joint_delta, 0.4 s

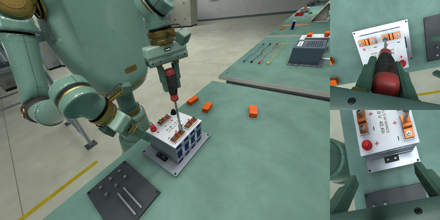R joints 5 19 -8 113 96 -127 -19, 346 -170 200, 1 50 -86, 100 -1 0, 94. L joints 108 -2 -123 92 -95 67 -137, 399 -38 310, 8 0 -100, -44 -90 -4, 29. Torso joints 526. Base. Camera 680 -335 504, -61 55 -57, 73 66 -15

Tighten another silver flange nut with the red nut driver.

L494507510507484507862490
